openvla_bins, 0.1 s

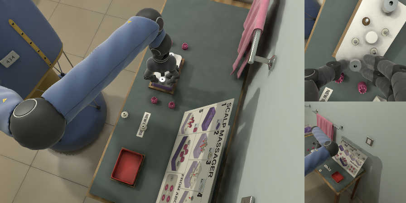R 42 -93 1145, 6 36 93, 99 -12 -2, 29, tips 0 -26 177, 15 25 178, -15 25 178. Camera 1114, -5 -37 -93

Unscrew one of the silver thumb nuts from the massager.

128 128 128 128 128 128 38 128 130 128 128 126 128 128 126 128
